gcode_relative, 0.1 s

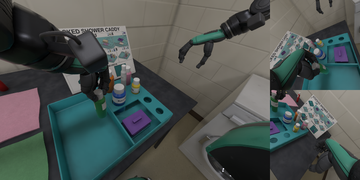R 425 -444 216, 0 0 -100, 84 54 0, 57, tips 15 11 124, 21 82 126, 4 83 125, -13 83 121, -28 85 109. L 391 -47 189, 0 0 -100, -68 73 0, 17, tips 16 -30 124, 22 -62 126, 4 -63 125, -12 -56 122, -27 -58 109. Base. Head -26 32. Camera 177 -39 397, 63 -37 -68, -42 -90 10

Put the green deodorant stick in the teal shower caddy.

T1 G91 G1 X0.0 Y0.0 Z0.0 A0.0 B0.0 C0.0 S57.0
T2 G91 G1 X-5.9 Y-20.8 Z-0.3 A-0.1 B0.0 C-2.8 S2.1
